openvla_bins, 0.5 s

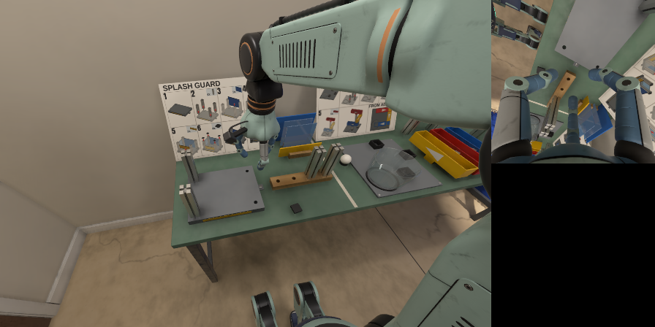R 32 -20 509, -1 67 74, -20 -73 66, 55, tips 0 -35 147, 31 18 146, -31 18 147. Base. Head -12 48. Camera 574, 0 -67 -74

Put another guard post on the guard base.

189 111 143 128 128 128 98 128 128 128 128 128 128 128 128 128 128 128 128 128 128
